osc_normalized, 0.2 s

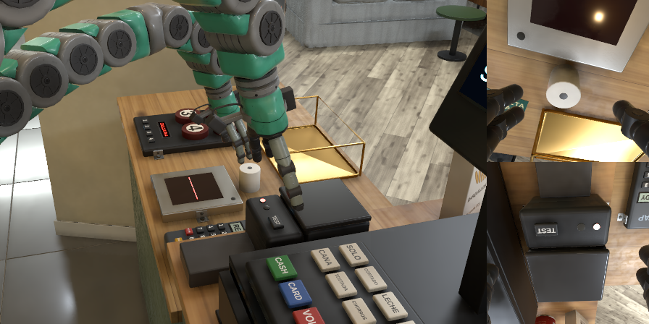R 610 -184 318, 21 -11 -97, 46 89 0, 126, tips 0 -75 146, 12 74 147, -12 74 147. L 871 188 124, 25 -7 -97, 28 96 0, 84, tips 0 51 146, 12 -49 147, -12 -49 147. Camera 42 -686 771, 61 62 -50, 72 -69 2

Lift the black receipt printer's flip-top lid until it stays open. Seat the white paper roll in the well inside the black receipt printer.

[0.028, -0.016, -0.032, 0.000, 0.000, -0.013, -1.00, 0.000, 0.000, 0.000, 0.000, 0.000, 0.000, 0.000, 0.000, 0.000, 0.035, -0.011, -0.038, 0.005, 0.015, -0.001, -0.21, 0.000, -0.039, 0.000, 0.000, 0.027, 0.000, 0.000, 0.027, 0.000]
